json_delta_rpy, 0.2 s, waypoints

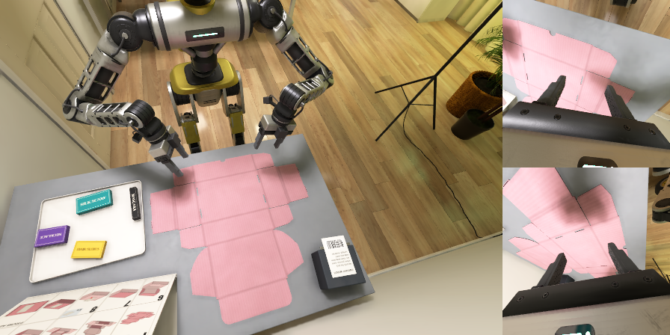R 378 -170 123, 35 31 -89, -92 31 -25, 78. L 387 135 130, 8 -29 -95, 3 96 -29, 74. Base. Camera 799 -104 801, -44 20 -87, 31 95 6

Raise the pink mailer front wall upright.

{"right": {"position": {"x": -32.6, "y": 33.0, "z": -23.1}, "rotation": {"roll": 0.1, "pitch": -1.8, "yaw": 8.5}, "grip": 0.56}, "left": {"position": {"x": 38.8, "y": -32.0, "z": -16.2}, "rotation": {"roll": -2.5, "pitch": 0.5, "yaw": -0.5}, "grip": 0.45}}
